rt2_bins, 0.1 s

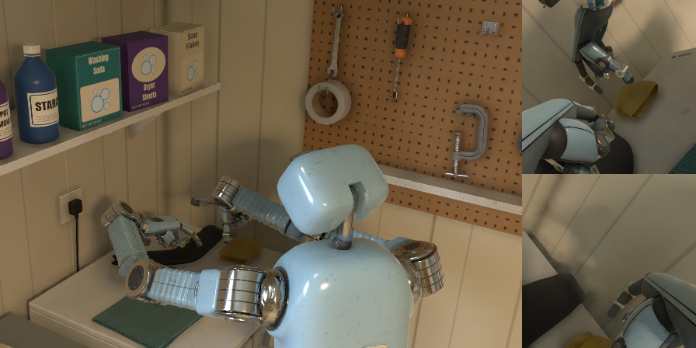R 726 48 936, -4 3 -100, 90 -44 -5, 62, tips 17 30 126, 17 148 128, 7 69 81, -9 63 72, -20 61 63. L 693 218 899, 6 -9 -99, -50 86 -11, 0, tips 35 -119 86, 32 -167 127, 6 -62 69, -9 -59 62, -21 -57 57. Camera -929 479 1836, 88 -28 -39, -28 -96 5

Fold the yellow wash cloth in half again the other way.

0 125 122 129 128 128 132 108 128 128 128 128 128 128 128 128 128 128 128 128 128 128 128 128 128 128 128 128 128 255 128 128 128 128 128 128 128 128 128 128 128 128 128 128 128
